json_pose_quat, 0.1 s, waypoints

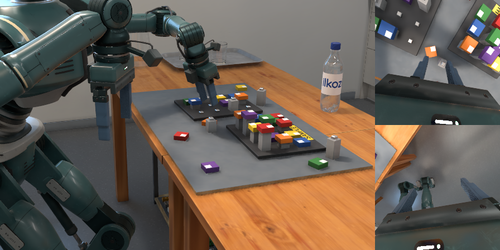R 355 -324 974, 0 0 -100, 0 -100 0, 110. L 433 262 844, 21 23 -95, 72 -69 0, 43. Base. Camera 678 -1183 1308, -20 92 -35, 98 21 0
{"right": {"position": [0.355, -0.324, 0.974], "rotation": [0.000, 1.000, 0.000, 0.000], "gripper": 0.110}, "left": {"position": [0.433, 0.262, 0.844], "rotation": [0.064, -0.908, -0.387, -0.146], "gripper": 0.043}, "base": [0.000, 0.000, 0.000]}

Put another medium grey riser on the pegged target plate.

{"left": {"position": [0.437, 0.252, 0.837], "rotation": [0.057, -0.929, -0.327, -0.163]}, "base": [0.001, 0.000, 0.001]}
